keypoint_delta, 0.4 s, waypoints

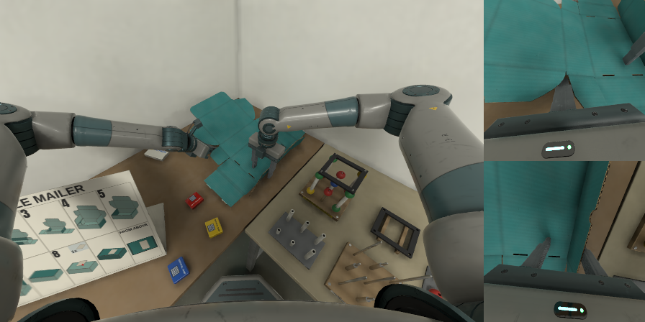R 88 598 449, -1 100 1, 77 1 -64, 70. L -118 583 550, 43 74 51, 77 0 -64, 0. Base. Head -2 50. Camera 626, 0 77 64, 100 0 0

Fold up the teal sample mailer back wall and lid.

R500519500497500501504500496 L508498495501499500501499500 B500500500
